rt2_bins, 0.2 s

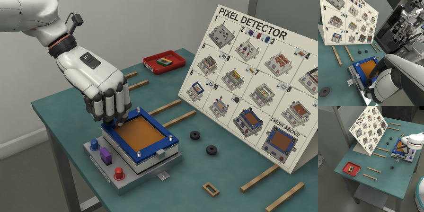R 489 11 95, -1 0 -100, 27 -96 0, 22, tips 21 36 176, 22 97 179, 9 62 105, -14 57 93, -31 56 84. Base. Camera 68 -517 611, 61 52 -59, 64 -77 -2

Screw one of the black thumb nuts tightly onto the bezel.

0 128 128 128 129 129 203 213 128 128 128 128 128 128 128 128 128 128 128 128 128 128 128 128 128 128
